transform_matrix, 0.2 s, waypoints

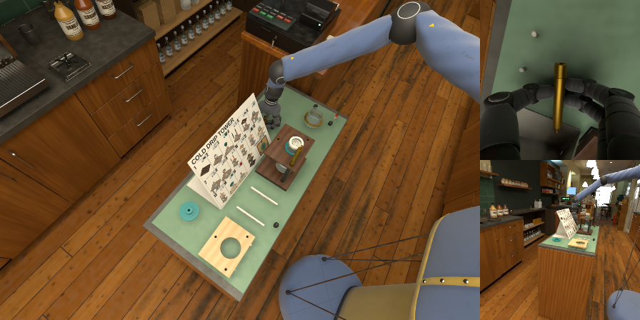R 847 -406 862, 0 1 -100, -92 -38 -1, 14, tips 0 -20 158, 15 17 160, -15 17 160. Base. Camera 583 354 1910, 21 -43 -88, -83 -56 8
matrix: 0.382 -0.924 0.004 0.847 -0.924 -0.382 0.006 -0.406 -0.004 -0.006 -1.000 0.862; gripper: 0.014; thumb: 0.000 -0.020 0.158; index: 0.015 0.017 0.160; middle: -0.015 0.017 0.160
base: 0.000 0.000 0.000

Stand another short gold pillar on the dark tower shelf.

matrix: 0.383 -0.924 0.000 0.847 -0.924 -0.383 0.002 -0.405 -0.002 -0.001 -1.000 0.883; gripper: 0.001; thumb: 0.000 -0.017 0.157; index: 0.015 0.014 0.159; middle: -0.015 0.014 0.159
